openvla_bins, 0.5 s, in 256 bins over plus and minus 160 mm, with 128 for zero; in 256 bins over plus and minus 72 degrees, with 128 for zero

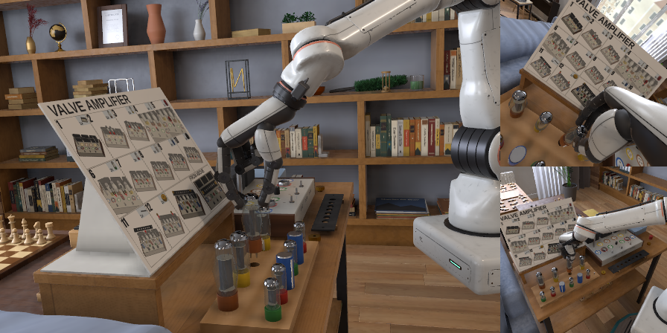R 0 59 944, 6 98 20, -97 1 25, 23, tips 21 42 177, 34 86 178, 9 86 178, -14 61 80, -31 59 72. Base. Camera 1178, -6 -98 -20

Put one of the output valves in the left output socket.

125 63 128 128 129 128 15 129 131 126 127 126 127 128 126 127 128 128 128 128 128 128 128 128 128
